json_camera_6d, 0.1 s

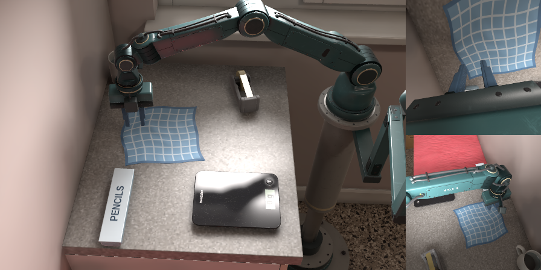R -186 -39 1332, 0 67 74, 100 -6 6, 30. Camera 1909, 0 -67 -74
{"arm": {"position": [-0.186, -0.039, 1.332], "rotation": [-0.086, -0.738, 0.669, 0.996, -0.064, 0.057], "gripper": 0.030}}

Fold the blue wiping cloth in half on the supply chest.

{"arm": {"position": [-0.207, -0.041, 1.320], "rotation": [-0.086, -0.738, 0.670, 0.996, -0.063, 0.059], "gripper": 0.030}}
